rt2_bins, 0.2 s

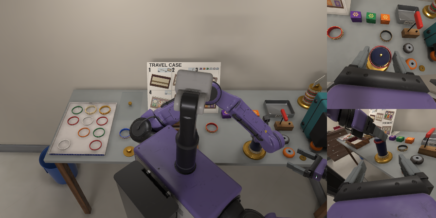R 583 -179 877, -8 97 -21, 100 8 0, 94. L 569 -1 892, 58 45 -68, 62 -79 0, 68. Base. Camera -271 -295 1858, 44 55 -71, 76 -65 -2

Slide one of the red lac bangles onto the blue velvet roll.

0 128 128 128 128 128 128 0 128 128 126 128 128 128 77 128 128 128
